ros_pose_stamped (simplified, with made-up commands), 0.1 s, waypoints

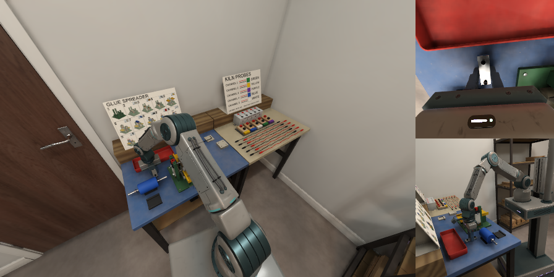R 591 265 817, 1 0 -100, 20 -98 0, 25. Base. Camera 3 122 1543, 71 -25 -66, -33 -94 0
pose: {position: {x: 0.5915, y: 0.2651, z: 0.8166}, orientation: {x: 0.995, y: 0.102, z: 0.005, w: 0.001}}
gripper: {position: 0.0253}
base: {forward: 0.0000, left: 0.0000, turn_left: 0.000}

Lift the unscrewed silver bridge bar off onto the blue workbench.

pose: {position: {x: 0.5916, y: 0.2655, z: 0.8154}, orientation: {x: 0.995, y: 0.104, z: 0.006, w: 0.000}}
gripper: {position: 0.0445}
base: {forward: 0.0002, left: 0.0000, turn_left: 0.000}
